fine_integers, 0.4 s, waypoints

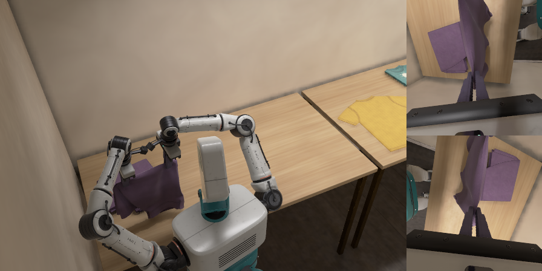R 400 13 1102, 25 1 -97, 97 -7 24, 9. L 415 205 1102, 25 2 -97, -97 8 -25, 8. Base. Camera -691 479 2278, 65 -39 -66, -55 -83 -6
40018,1293,110188,21705,20241,2840,854,41530,20478,110161,-19977,21506,-2300,788,0,0,0

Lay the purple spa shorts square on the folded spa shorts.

42493,2667,110052,21798,21007,3096,536,43347,21873,109851,-20276,20863,-1156,454,-2,-7,-6
